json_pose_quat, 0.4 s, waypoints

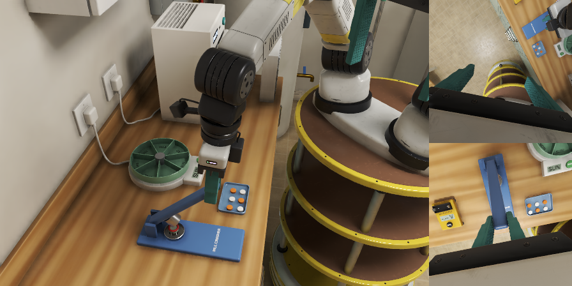R 686 41 176, 6 -6 -100, -71 -71 0, 28. L 501 216 465, 0 0 -100, 0 -100 0, 110. Camera 957 462 716, -42 -64 -64, -83 55 -1
{"right": {"position": [0.686, 0.041, 0.176], "rotation": [0.017, 0.923, -0.381, 0.040], "gripper": 0.028}, "left": {"position": [0.501, 0.216, 0.465], "rotation": [0.000, 1.000, 0.000, -0.001], "gripper": 0.110}}

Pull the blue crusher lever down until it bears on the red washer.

{"right": {"position": [0.667, 0.060, 0.135], "rotation": [-0.006, 0.924, -0.382, -0.015], "gripper": 0.027}}
